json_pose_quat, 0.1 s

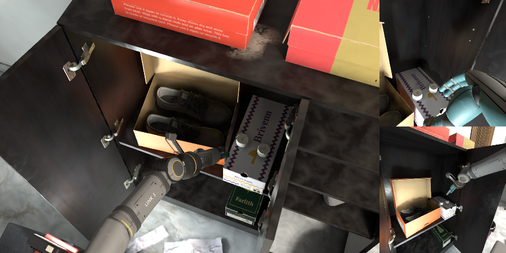R 510 -36 305, 50 23 -84, 43 -90 1, 52, tips 13 7 105, 18 72 106, 3 71 105. Camera 21 -247 1424, 43 23 -88, 38 -92 -6
{"arm": {"position": [0.510, -0.036, 0.305], "rotation": [0.058, -0.934, -0.215, -0.280], "gripper": 0.052, "thumb": [0.013, 0.007, 0.105], "index": [0.018, 0.072, 0.106], "middle": [0.003, 0.071, 0.105]}}

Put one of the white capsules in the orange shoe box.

{"arm": {"position": [0.545, -0.054, 0.306], "rotation": [0.096, -0.927, -0.176, -0.318], "thumb": [0.012, 0.007, 0.105]}}
